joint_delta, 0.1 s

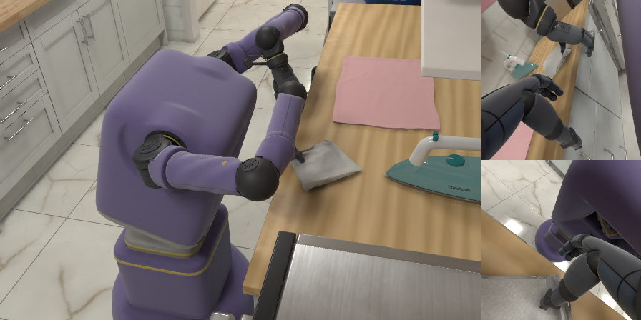R joints 123 25 -82 115 120 -96 -85, 433 -89 895, 42 -2 -91, -90 3 -43, 76, tips 17 -6 105, 26 86 106, 7 86 106. L joints 131 49 -73 144 95 -79 52, 392 119 946, 7 8 -99, -69 73 1, 75, tips 17 5 106, 26 -86 107, 7 -86 107. Torso joints 129. Camera 656 -1144 1730, -25 76 -61, 96 27 -6

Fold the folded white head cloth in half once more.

R500500502512502504511499t500500500i500500500m500500500 L500500500500500500500499t500500500i500501500m500501500
